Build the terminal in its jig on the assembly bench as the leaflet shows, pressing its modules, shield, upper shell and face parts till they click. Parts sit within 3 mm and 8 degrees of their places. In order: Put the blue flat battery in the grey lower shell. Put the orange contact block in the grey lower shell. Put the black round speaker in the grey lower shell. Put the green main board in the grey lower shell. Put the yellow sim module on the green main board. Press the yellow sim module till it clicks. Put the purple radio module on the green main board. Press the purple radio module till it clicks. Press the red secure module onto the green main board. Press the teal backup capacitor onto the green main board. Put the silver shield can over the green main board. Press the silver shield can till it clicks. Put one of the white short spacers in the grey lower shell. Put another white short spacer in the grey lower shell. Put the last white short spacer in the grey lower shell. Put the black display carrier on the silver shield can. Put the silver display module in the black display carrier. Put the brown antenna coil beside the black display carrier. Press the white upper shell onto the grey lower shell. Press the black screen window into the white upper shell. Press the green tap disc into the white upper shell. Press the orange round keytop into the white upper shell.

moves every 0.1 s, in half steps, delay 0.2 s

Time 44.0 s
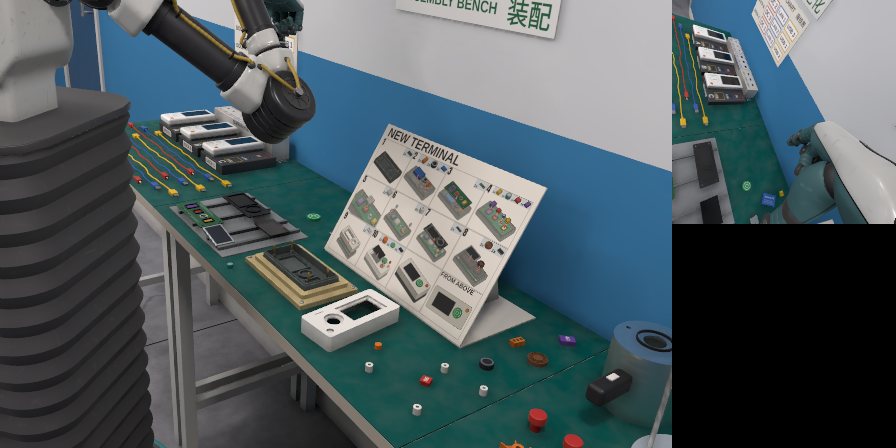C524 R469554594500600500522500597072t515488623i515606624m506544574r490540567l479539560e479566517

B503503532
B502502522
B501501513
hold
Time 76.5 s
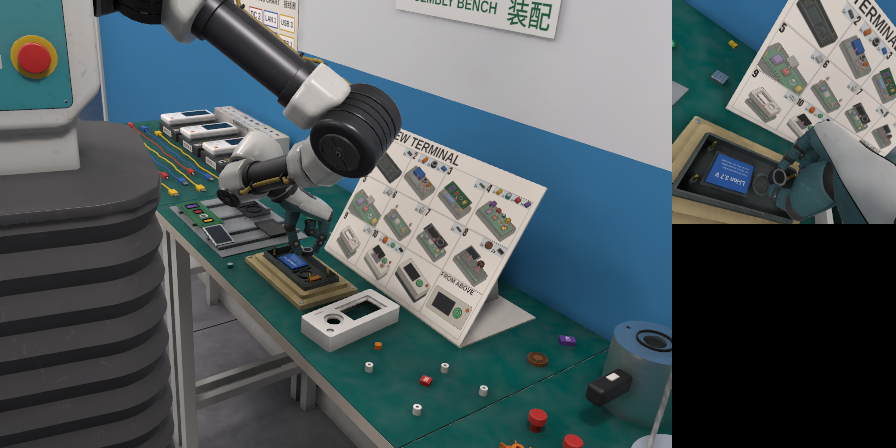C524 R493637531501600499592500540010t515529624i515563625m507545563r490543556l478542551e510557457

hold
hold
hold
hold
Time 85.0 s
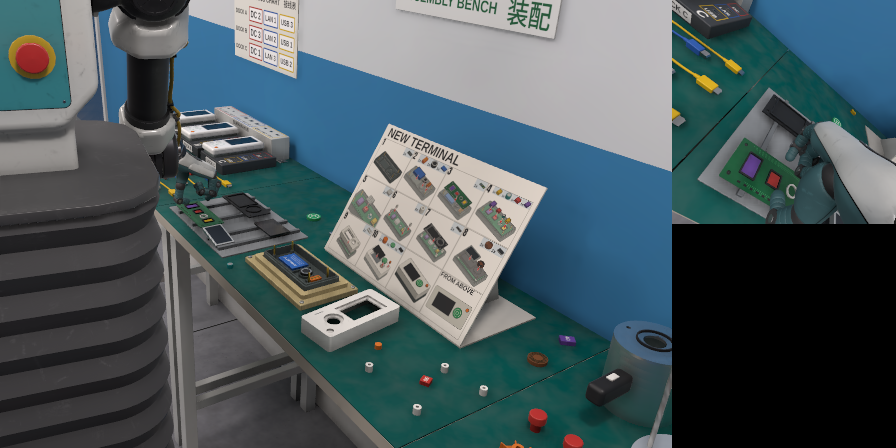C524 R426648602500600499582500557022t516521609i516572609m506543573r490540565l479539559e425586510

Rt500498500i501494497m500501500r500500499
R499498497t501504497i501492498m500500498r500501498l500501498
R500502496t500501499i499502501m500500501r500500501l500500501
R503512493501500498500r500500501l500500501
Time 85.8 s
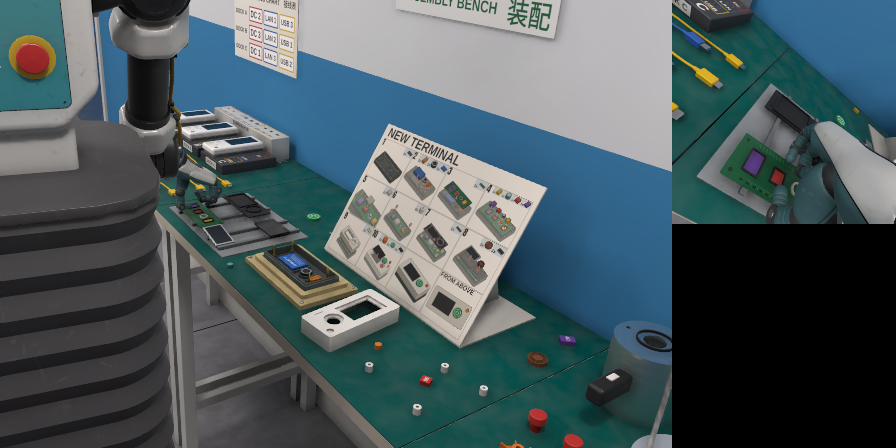C524 R427651601501600500583499556017t517524606i517570608m506544574r490540566l479539559e426586510

Rt501505500i501495500
R499498497t501505500
R499498497i501495500
Ri500495500
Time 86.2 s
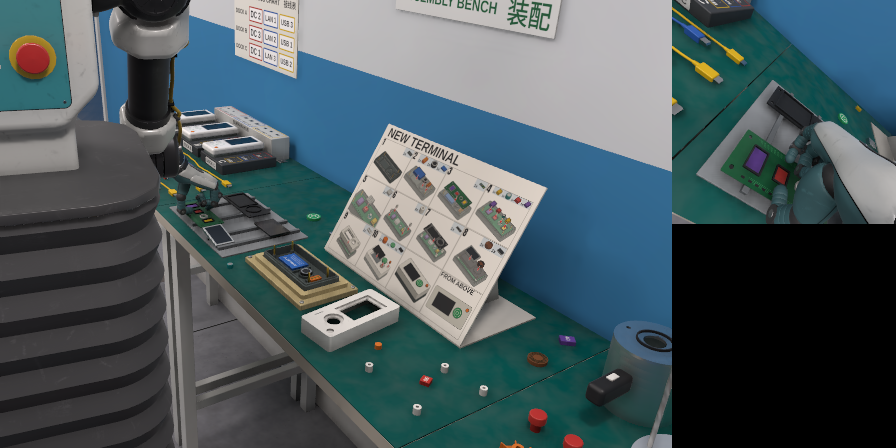C524 R428653601501600500583499556015t517526606i517568608m506544574r490540566l479539559e426586511

Rt500501500i500495500
Rt500502500i500495500
Rt500503500i501495500
Rt500499500i500499500
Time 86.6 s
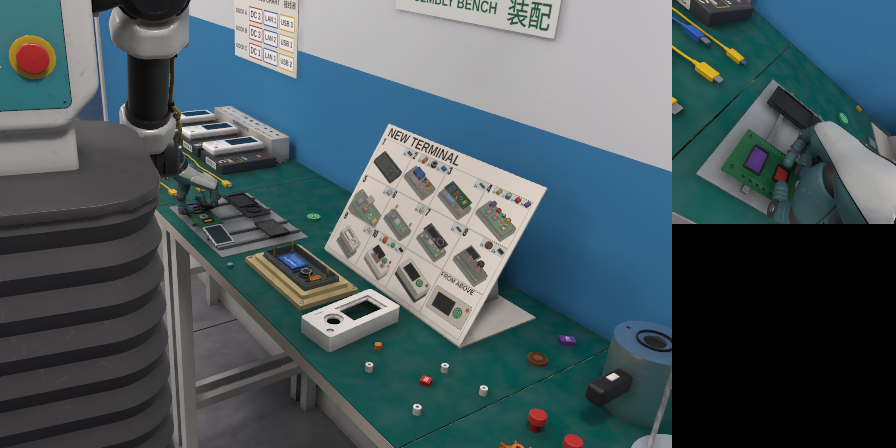C524 R428653601501600500583499556009t517529606i518562608m506543574r490540566l479539559e426586511

Rt500502499i500497498m500500499r500500499l500500499
R499496497t501505498i501495497m500500497r500500497l500500497
R499488497t500507497i501494497l501500497
R500474496t500506497m500500497r500500497
R503456495t500507496i501492496m500500497r500500497l501501498
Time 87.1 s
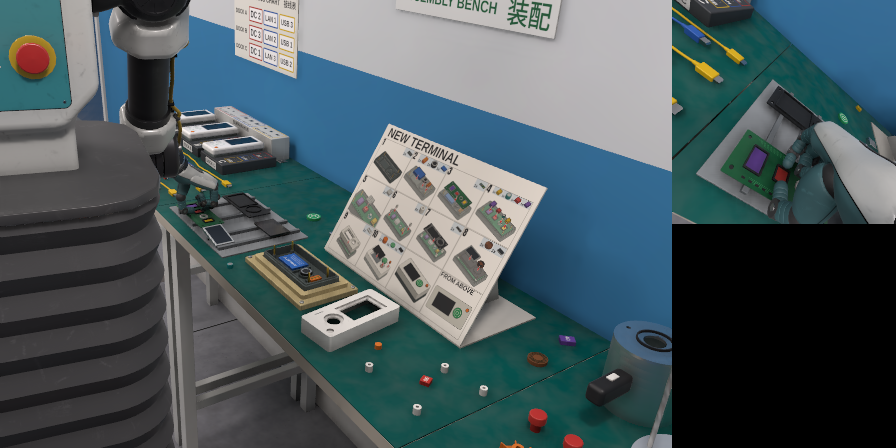C524 R428653601501600500583499556008t518529607i518561608m506544573r490540565l479539558e426586511

R520450476m500500497l500500498
R548458447m500500497r500500497l500500498
R573472421m500500497r500500497l500500498
R583482410
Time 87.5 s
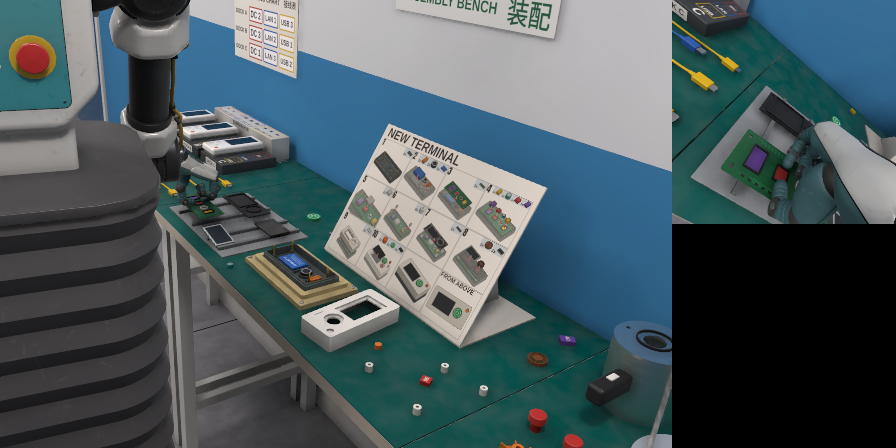C524 R429646600500600501583499556007t518530607i518561608m506544569r490540561l479540555e428588507

R586486408m500500497r500501498l500501498
R584488409
R584488409
R583488410m500501498r499501499l500501499
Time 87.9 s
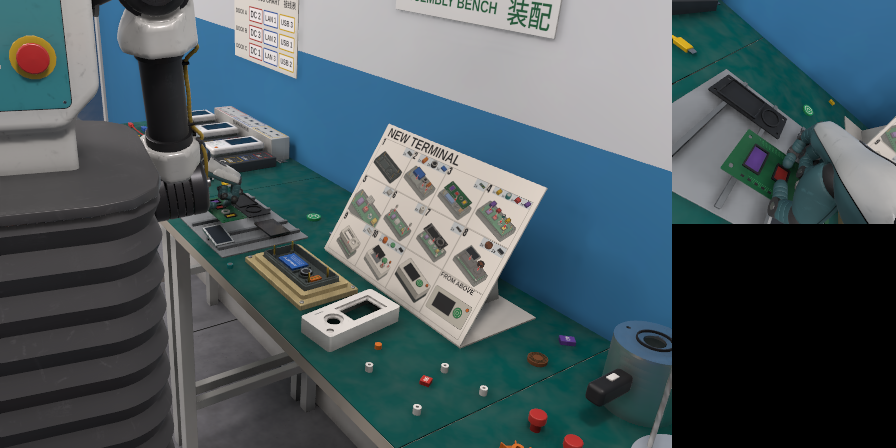C524 R446642583500600501583499557007t518530607i518561608m506544566r491540558l479540553e444595490

R586488409
R583488410
R583488410r500501499l500501499
R585488411
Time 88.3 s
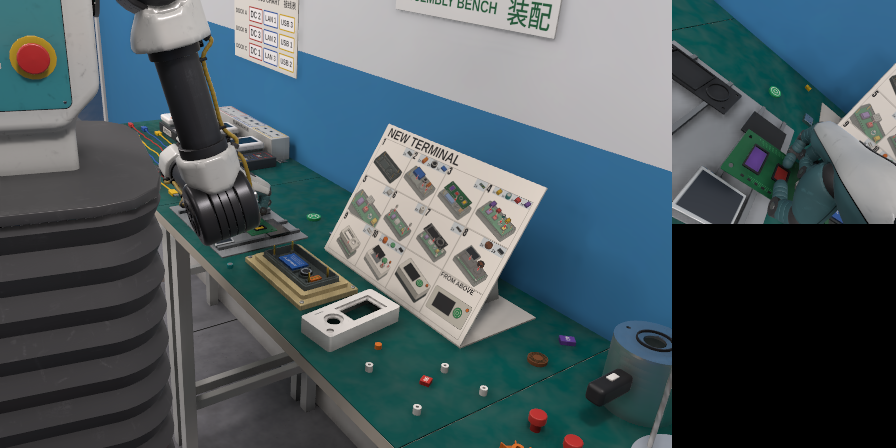C524 R463640564500600501583499557008t518530607i518561608m506544563r490542557l478541551e466593472

R584488413
R580488416
R561498434
R534518460
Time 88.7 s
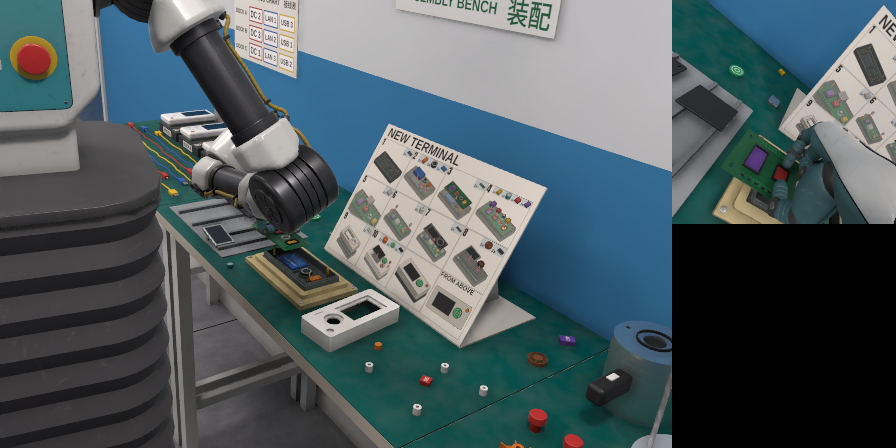C524 R481638546500600501582499557008t518530607i518561608m506545563r490542556l478542551e493576459

R512524483498500499500
R501514494
hold
hold
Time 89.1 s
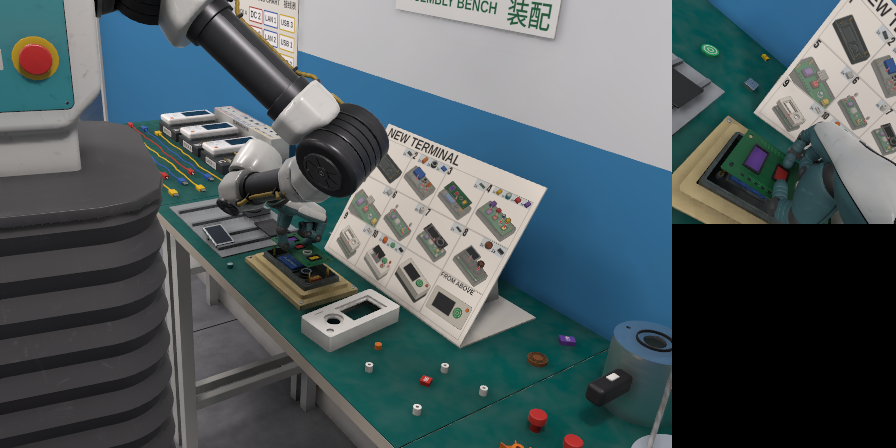C524 R490641536500600501582500557008t518530607i518561608m506545563r490542556l478542551e505563455

R500498500
hold
R497504503503498503500
R497508503505494504500
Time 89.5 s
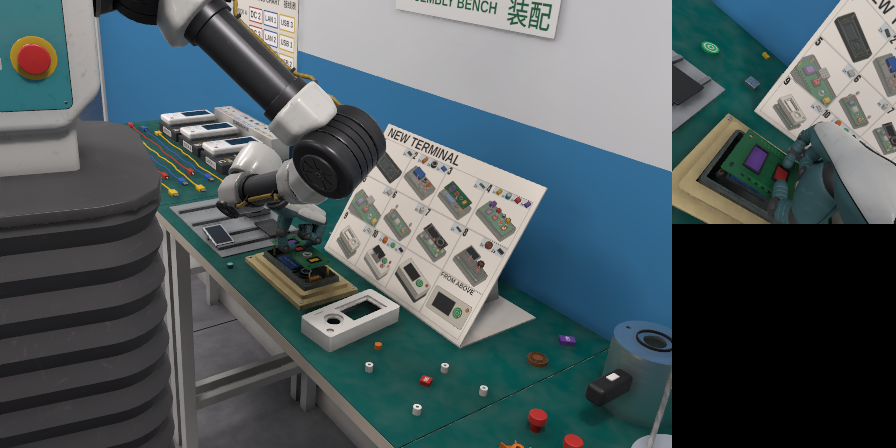C524 R490642536500600500582499557008t518530607i518561608m506545563r490542556l478542551e505563455

R497506503
R497500503502498501500
hold
hold
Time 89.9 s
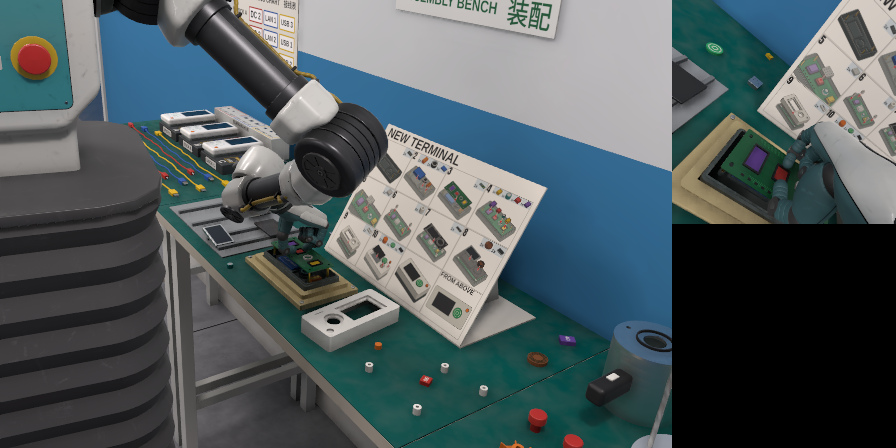C524 R490643536498600502581500559008t518530607i518561608m506545563r490542556l478542551e505563454

hold
R495498502
R494500504
R494504504
R497506501
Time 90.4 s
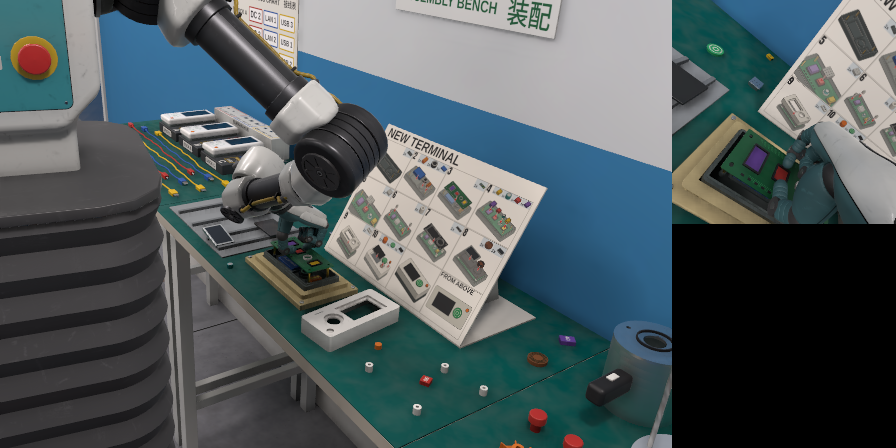C524 R490643536498600503581500559008t518530607i518561608m506545563r490542556l478542551e505563454

R497508501
R497510501
R497494501
hold
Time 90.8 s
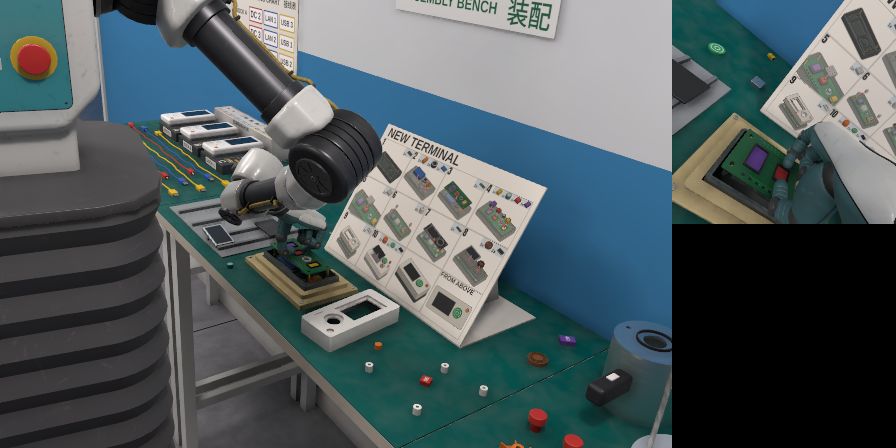C524 R490645537498600503581500559008t518530607i518561609m506545563r490542556l478542551e503565454

hold
Rt499506496r500501500
hold
hold
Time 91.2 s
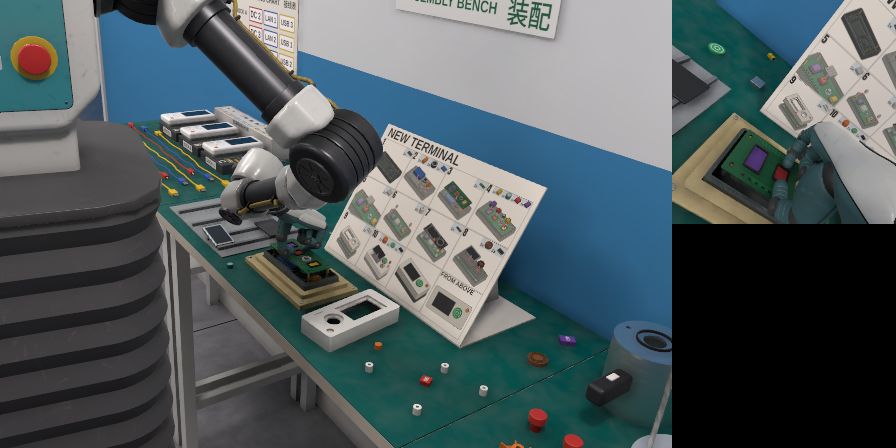C524 R490644537498600503581500559008t518530607i518561609m506545563r490542556l478542551e503565454

R497496501
R497492501
R497488501
R497486501
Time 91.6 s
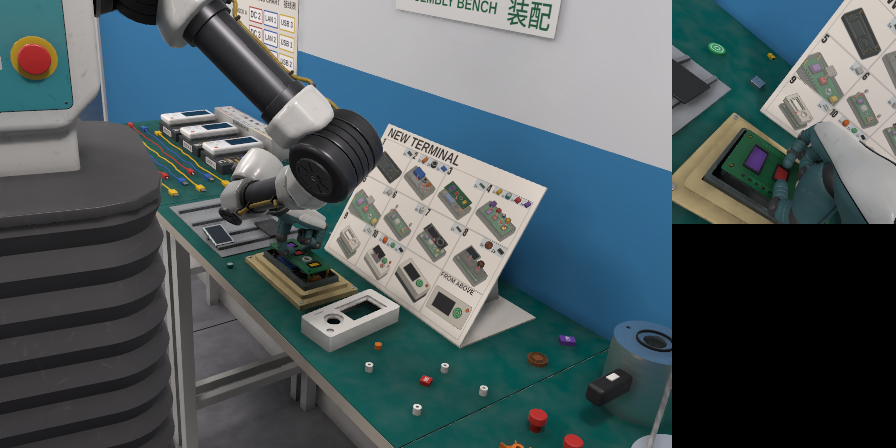C524 R490644537498600503581500559008t518530607i518562609m506545563r490543556l478542551e503565454

R497486501
R497488501
R497490501
hold
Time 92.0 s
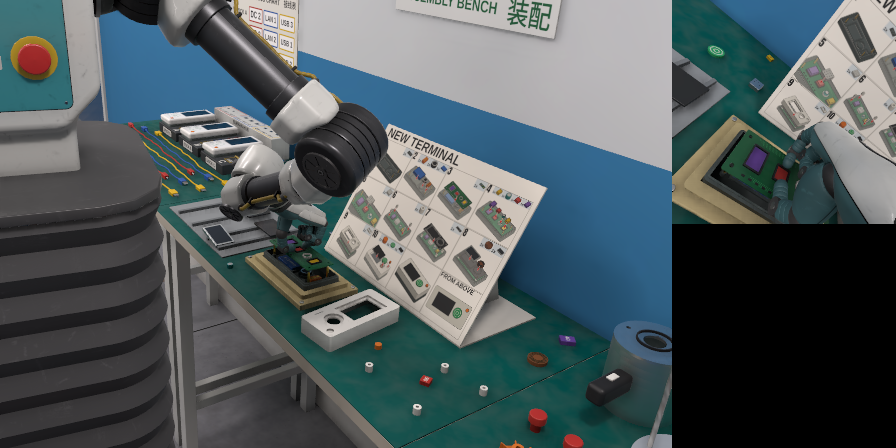C524 R490642537498600503581500559008t518530607i518562609m506545563r490543556l478542551e505562455

hold
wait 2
R497506501
R497512501500502500500
R497510501
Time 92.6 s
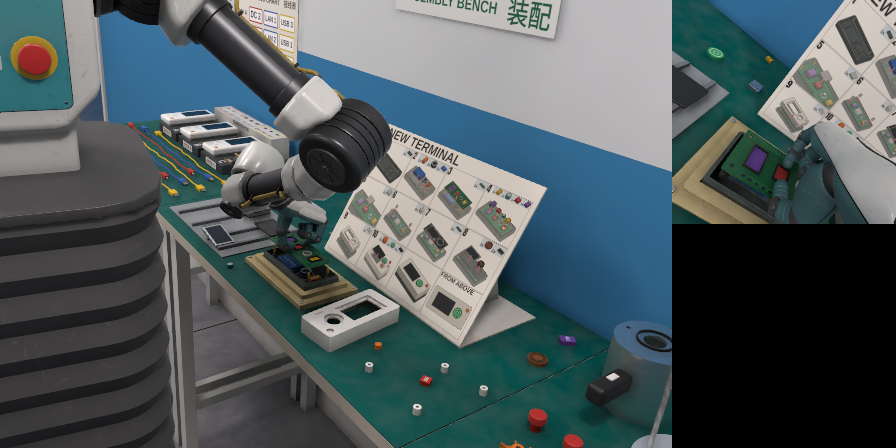C524 R490641537498600503581500559008t518530607i518562609m506545563r490543556l478542551e506561455

hold
hold
hold
hold
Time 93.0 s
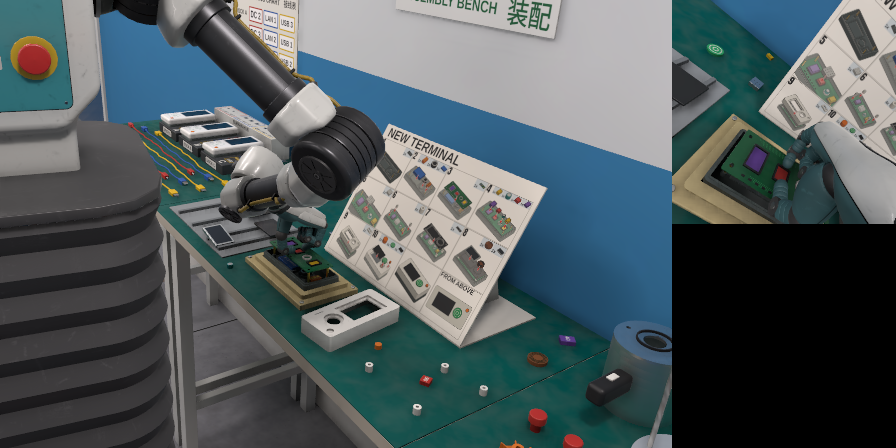C524 R490643537498600503581500558008t518530607i518562609m506545563r490543556l478542551e504564454

R498498499500502500500
R498500499
R498506499
R497508501
R497510501
R497510501
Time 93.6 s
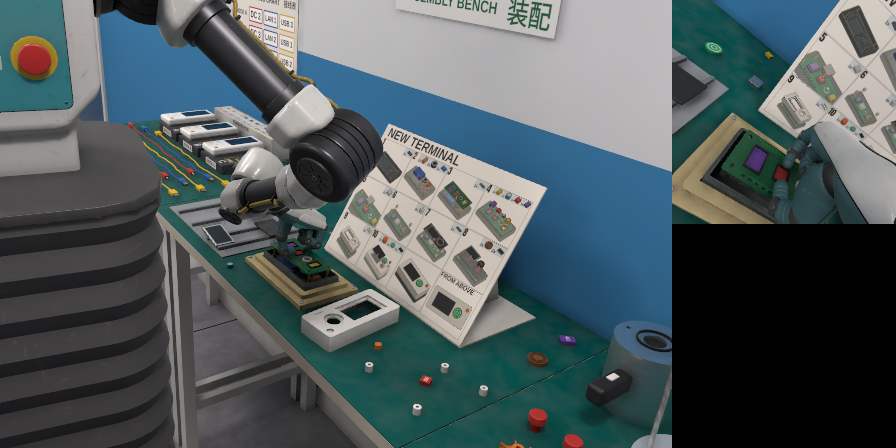C524 R490644536498600503582500557008t518530607i518562609m506545563r490543556l478542551e504564454

R497510501
R497508501
R497508501
R497510501
